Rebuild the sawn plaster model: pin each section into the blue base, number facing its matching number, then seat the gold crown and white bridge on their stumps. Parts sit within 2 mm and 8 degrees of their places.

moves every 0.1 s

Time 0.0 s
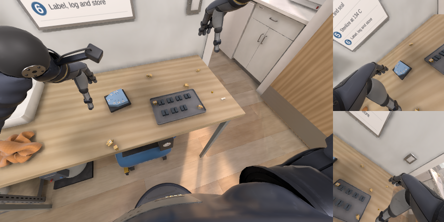C554 R539555367500600500475500597096t515488623i521606624m504606625r487607622l472604602e608499291 L442577326500600500525500403096t515512623i521394624m504394625r487393622l472396602e386572275

hold
B505500500
B517500500
B532500500
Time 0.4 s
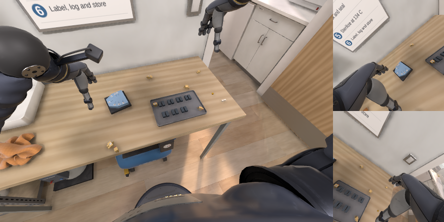C554 R539555367500600501475499597096t515488623i521606624m504606625r487607622l472604602e608499292 L442576326500600501525501403096t515512623i521394624m504394625r487393622l472396602e386573276

B545500500
B551500500
B551500500
B544500500
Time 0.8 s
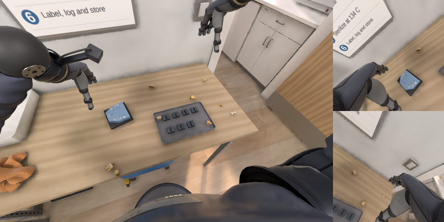C555 R539556366500600500475500597096t515488623i521606624m504606625r487607622l472604602e609499288 L442577326500600500525500403096t515512623i521394624m504394625r487393622l472396602e387572271

B532500500
B516500500
hold
hold
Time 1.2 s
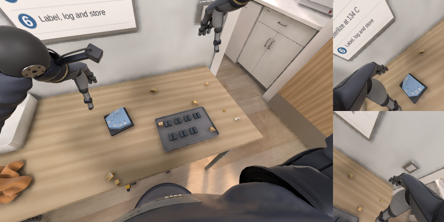C554 R539555367500600500475500597096t515488623i521606624m504606625r487607622l472604602e608499291 L442577326500600500525500403096t515512623i521394624m504394625r487393622l472396602e386572275

hold
hold
hold
hold
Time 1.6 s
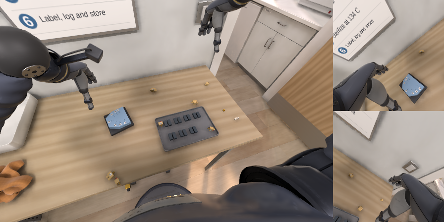C555 R539555367500600500475500597096t515488623i521606624m504606625r487607622l472604602e608499291 L442577326500600500525500403096t515512623i521394624m504394625r487393622l472396602e386572275

hold
hold
hold
hold
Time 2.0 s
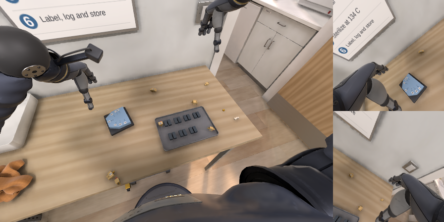C554 R539555367500600500475500597096t515488623i521606624m504606625r487607622l472604602e608499292 L442577326500600500525500403096t515512623i521394624m504394625r487393622l472396602e386572276

Rm500497500
Ri498500500m500480498r500487501l500497502
Ri496500500m501453483r500460494l502476507
Ri495500500m502444459r502439468l506444494
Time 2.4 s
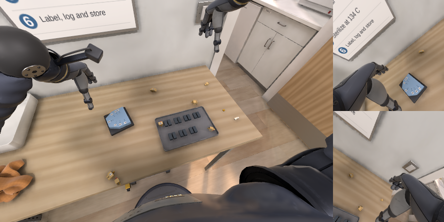C554 R539555367500600500475500597085t515488623i518605624m505570616r487578620l473589608e608499292 L442577326500600500525500403096t515512623i521394624m504394625r487393622l472396602e386572275

Rm502461454r503449451l507439465
Ri498500500m501485467r502476453l504462454
Rr501495474l501490464
Rl500500488
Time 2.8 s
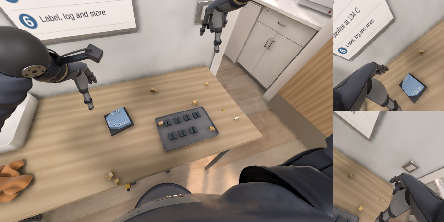C554 R539555367500600500475500597072t515488623i516605624m506544575r490540568l478538563e608499291 L442577326500600500525500403096t515512623i521394624m504394625r487393622l472396602e386572275

Rl501500498
R501500500l501500498
R506499502501500500500l500501497
R515498505502501499500
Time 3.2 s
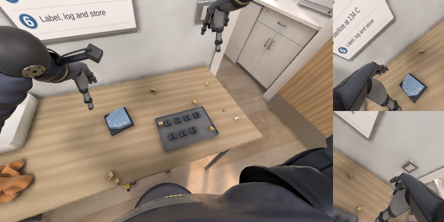C554 R540555367500600501475499597072t515488623i516605624m506544575r490540567l479538560e609500291 L442577326500600500525500403096t515512623i521394624m504394625r487393622l472396602e386572275

R524498508504501498500l500501499
R532499510505501498500
R539501511505501497500
R546503512506501496500
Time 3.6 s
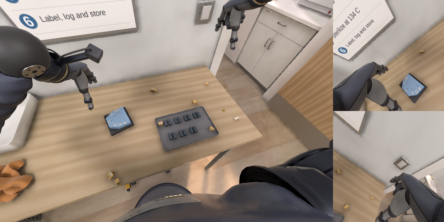C554 R557555372504600508476493597072t515488623i516605624m506544575r490540567l478539560e616505287 L442577326500600500525500403096t515512623i521394624m504394625r487393622l472396602e386572275

R551506512506501495500
R554511511506502495500
R555517510506501494500
R554524508505500493500e523546489
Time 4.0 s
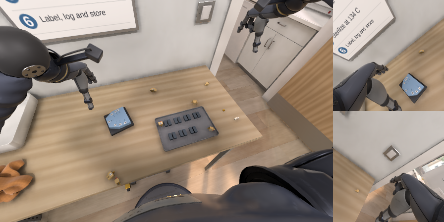C554 R578560377511598516477486596072t515488623i515606624m506544575r490540567l478539560e627519281 L442577326500600500525500403096t515512623i521394624m504394625r487393622l472396602e386572275

R550531506503500492500
R544538506502499492500
R535544506502497492500
R525548505501496491500
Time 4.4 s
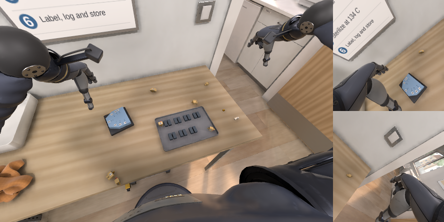C554 R598576380521596521473485595072t515488623i515606624m506544575r490540567l478539560e634544278 L442577326500600500525500403096t515512623i521394624m504394625r487393622l472396602e386572275

R516552505499497491500e499557501
R505556505497499491500e492559508
R490554507497499492500e485556514
R477548510498497491500e479550519
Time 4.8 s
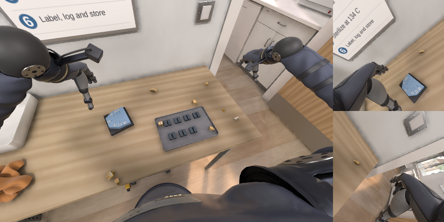C554 R600603383534592518468493594072t515488623i515606624m506544575r490540567l478539560e630569281 L442577326500600500525500403096t515512623i521394624m504394625r487393622l472396602e386572275

R465539512499495490500
R457530513500494491500
R453521514501493491500
R451512513502492491500
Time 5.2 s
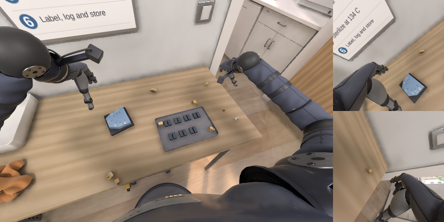C554 R581615389545587522458499591072t515488623i515606624m506544575r490540567l478539560e618586292 L442577326500600500525500403096t515512623i521394624m504394625r487393622l472396602e386572275

R453505512503492491500e472516525
R457501510503493492500e475510522
R463498508503494494500e478507518
R470496506503495495500
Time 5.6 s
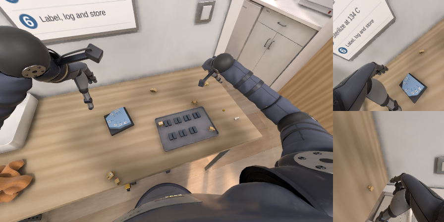C554 R565614393551581530450500586072t515488623i515606624m506544575r490540567l478539560e606591302 L442577326500600500525500403096t515512623i521394624m504394625r487393622l472396602e386572275

R479496504503497496500
R488497502502498498500
hold
hold
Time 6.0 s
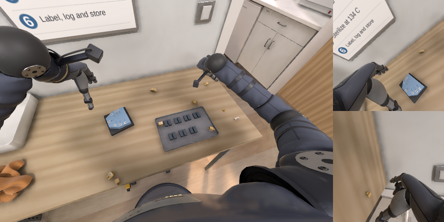C554 R559613395554578534447500585072t515488623i515606624m506544575r490540567l478539560e602593305 L442577326500600500525500403096t515512623i521394624m504394625r487393622l472396602e386572275

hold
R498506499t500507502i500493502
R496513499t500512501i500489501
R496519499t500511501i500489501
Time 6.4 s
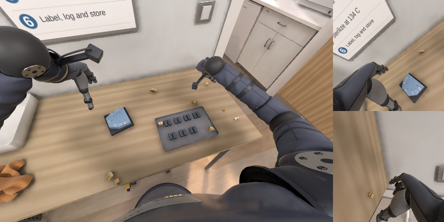C554 R558617395553578534447500585059t515497625i516596626m506544575r490540567l478539560e602594304 L442577326500600500525500403096t515512623i521394624m504394625r487393622l472396602e386572275

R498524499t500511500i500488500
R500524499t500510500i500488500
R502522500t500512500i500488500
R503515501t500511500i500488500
